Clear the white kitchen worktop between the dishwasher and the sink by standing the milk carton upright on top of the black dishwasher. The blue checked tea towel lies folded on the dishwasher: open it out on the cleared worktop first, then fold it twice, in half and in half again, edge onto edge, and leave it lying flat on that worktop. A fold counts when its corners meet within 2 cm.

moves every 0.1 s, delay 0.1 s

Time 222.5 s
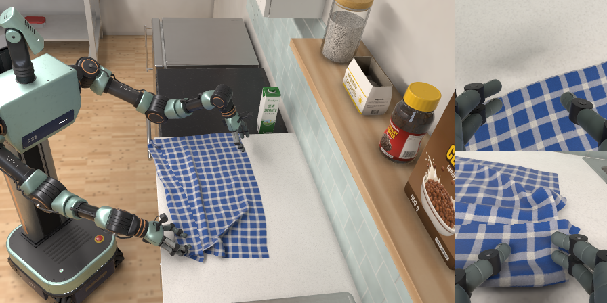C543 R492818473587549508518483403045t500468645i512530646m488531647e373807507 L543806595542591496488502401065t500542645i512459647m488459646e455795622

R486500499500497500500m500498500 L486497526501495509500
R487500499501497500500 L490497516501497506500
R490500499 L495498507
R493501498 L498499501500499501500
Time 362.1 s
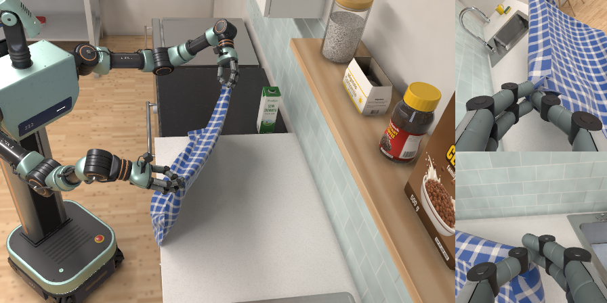C543 R488747475593535512512500401000t500500644i512498645m488507649e380776500 L525747603511550414426562527000t500508647i512495647m488496648e454763661

R521520494500507499500t500517490i500488494m500479489 L521519493501496494500
R521520493499507500500t500520488i500486492m500477488 L521519493501496494500
R521519494499506500500t500522485i500484490m500475486 L520519493502496494500
R521519494500506500500t500525483i500482489m500472484 L520520493502496494500
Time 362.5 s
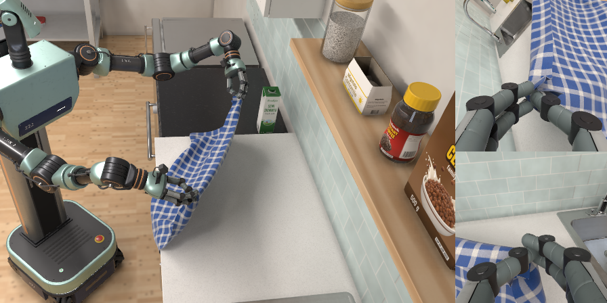C543 R499757471594534501501500400000t500500644i512498645m488507649e382775503 L536756600520550416430567523000t500508647i512495647m488496648e455766656

R520519494500507499500t500527480i500480487m500470482 L520519494502496494500
R518518495500506499500 L518518494502496494500
R515514496500505500500i500481488 L515514495501497495500
R512510497500504499500 L512512496501498497500
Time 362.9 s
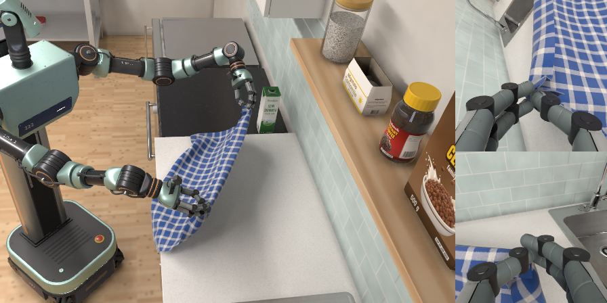C543 R509766468594535493492500400000t500501644i512496644m488507648e384770504 L546766597529550419435573522000t500508647i512495647m488496648e456769651

R508509499500503500500t500519486i500484490m500482489 L508507497501498498500
R503505499500502500500 L504504498501498498500
R499500499 L500501499
Rt500485506i500511504m500510504
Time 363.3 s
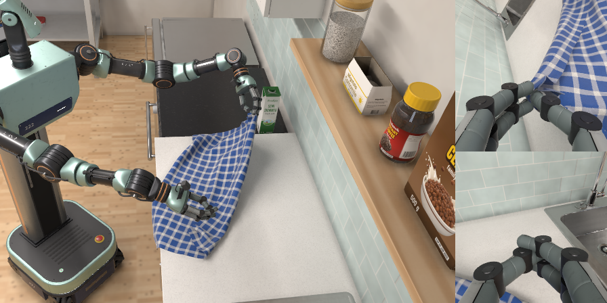C543 R514770467593534489488500401000t500510639i512493642m488494643e386764504 L551770596533550420437575521000t500508647i512495647m488496648e457769648

R497499500
Ri500510504
hold
Rt500487506
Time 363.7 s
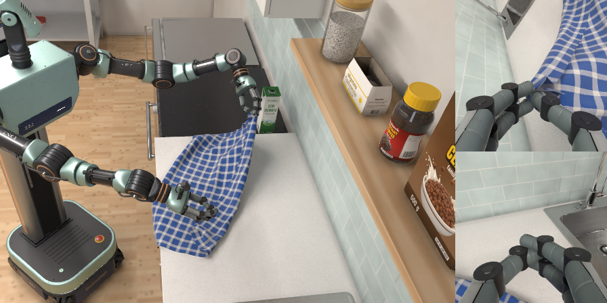C543 R514770467593534488488500401000t500507639i512496643m488497644e386764504 L551770595534550420437575521000t500508647i512495647m488496648e457770648

Rm500508503
R496497501i500509504 L498497499
hold
Rt500486505m500509503
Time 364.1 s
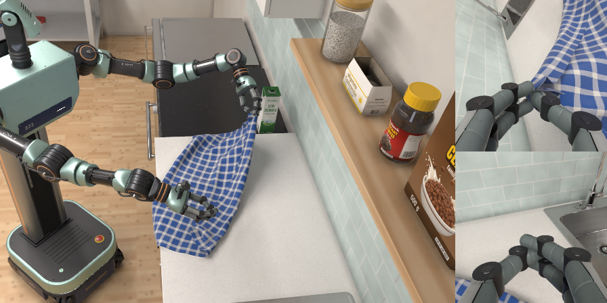C543 R513770467593534488488500401000t500507639i512496644m488497644e386764504 L551770595534550420437575521000t500508647i512495647m488496648e457770648

hold
Ri500510504
Rt500486506m500510504
Ri500511504
Rt500486506
Ri500512505m500511505
hold
Rt500485506m500512505
Rt500485505i500513505
hold
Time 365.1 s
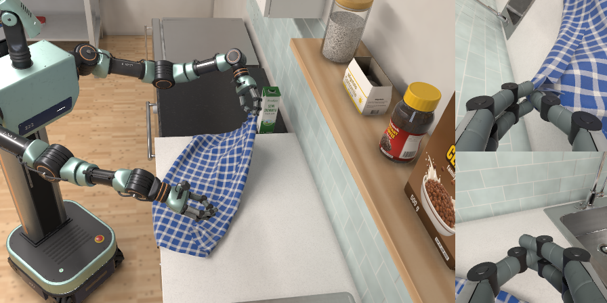C543 R513770467593534488488500401000t500505638i512495643m488496643e386764504 L551770595534550420437575521000t500508647i512495647m488496648e457769648

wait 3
Rt500486505i500513506
hold
Rt500486505m500513506
Rt500486505m500513506
Rt500487504i500513506
Rt500487504
Rm500513506
Rt500488504i500513506
Rt500489503
R496501501t500488504i500516507m500516507
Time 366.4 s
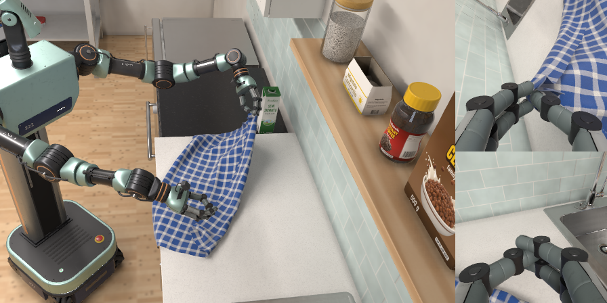C543 R513770467593534488488500401000t500502637i512492641m488492642e386764504 L551770595534550420437575521000t500508647i512495647m488496648e457769648

R494505502499498501500t500484505i500518507m500518507
R490511504498496501500t500481505i500525507m500525507
R486517505497494502500t500466507i500533507m500537507
R482523506497491503500t500460507i500539508m500544508
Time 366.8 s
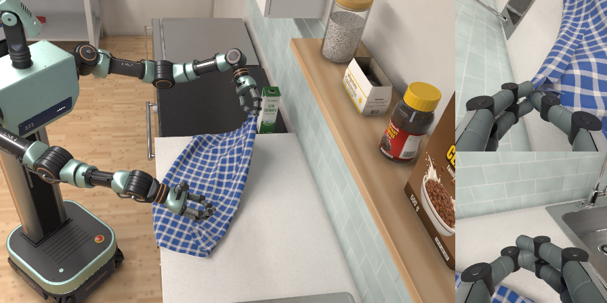C543 R512773468593535491491498400000t500500636i512493641m488493641e385768505 L551770595534550420437575521000t500508647i512495647m488496648e457769648

R479527508496489503500t500464508i500538509m500543509
R480530510496489504500t500477503i500529504m500526503
R482529512496489504500t500493500i500512500m500508499
R483527514496490504500t500498500i500506499
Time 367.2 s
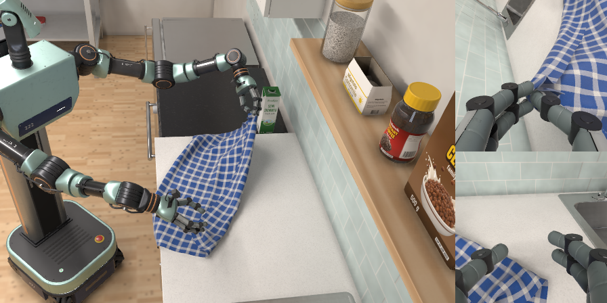C543 R504785472592540502505493400051t500464644i512530649m488534649e380780505 L551770595534550420437575521000t500508647i512495647m488496648e457769648

R486525515496491503500t500501501i500501499m500500499
R488523516497491503500t500502501i500500499m500499499
R489522516497491503500i500499499
R491519515497492503500t500502500
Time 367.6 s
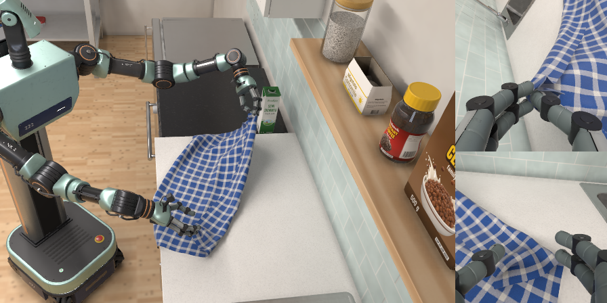C543 R498797479588545513520487403055t500463644i512535648m488535648e377787507 L551770595534550420437575521000t500508647i512495647m488496648e457769648

R492516513498494502500
R493512510499496502500
R495507507499497501500t500501501m500499500
R497503504
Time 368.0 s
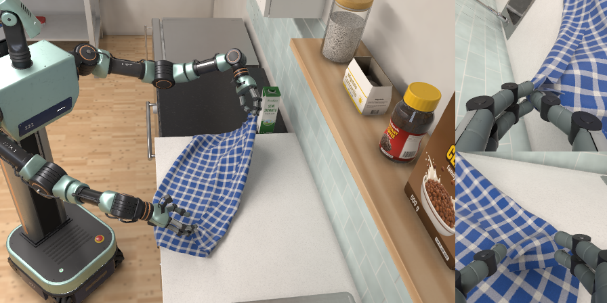C543 R495805485585549519530485406053t500464644i512534647m488534647e375790509 L551770595534550420437575521000t500508647i512495647m488496648e457769648

R498501501500499500500i500499500
R498499500t500501500m500499499
Rt500501500
hold
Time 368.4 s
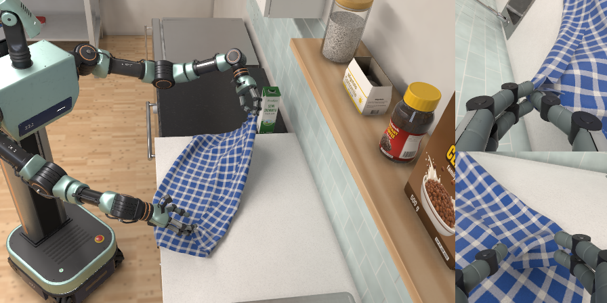C543 R495806486585549520532485406051t500465645i512533647m488533647e375791510 L551770595534550420437575521000t500508647i512495647m488496648e457769648

R500500501i500500499
R502502501
R505505501500501499500
R509508502
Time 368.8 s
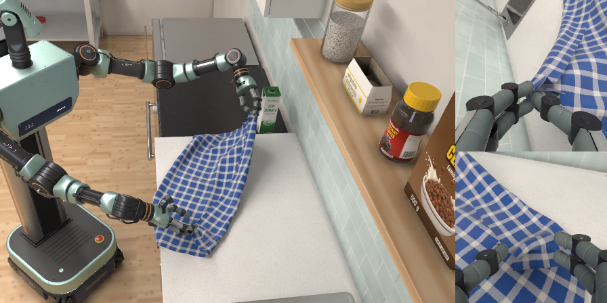C543 R496807486585549520531485406050t500466645i512533646m488533646e376790509 L551770595534550420437575521000t500508647i512495647m488496648e457769648

R512511503500501498500
R513512503500502498500
R510512502
R506510502500501499500
